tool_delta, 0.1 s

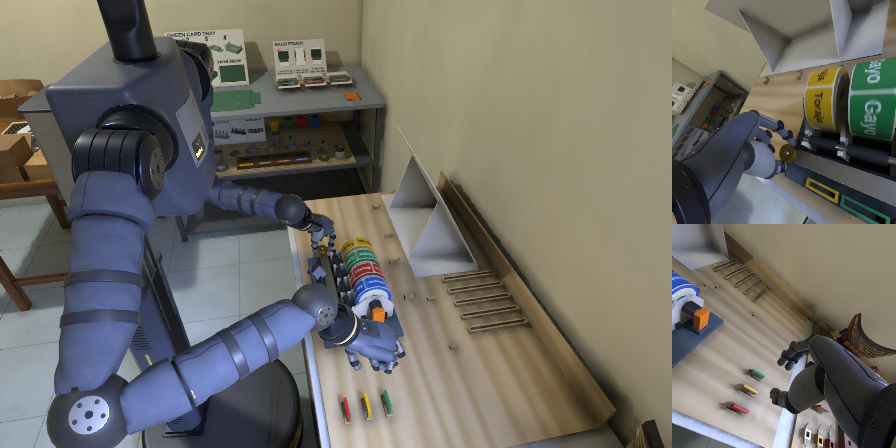R 63 704 473, 0 100 0, 98 0 18, 36, tips 15 21 124, 23 72 125, 6 73 125, -10 40 66, -22 39 60. L -44 813 921, 0 100 0, -57 0 -82, 3, tips -1 -33 124, 30 -59 126, 6 -43 70, -10 -41 63, -22 -40 56. Base. Camera 891, 0 62 79, 100 1 0

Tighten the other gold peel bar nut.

R500500500500500500499t500500500m501501500r500500500l500500500 L500500500500500500507t501506500i499495500m500500500r500500499l500500500 B500500500
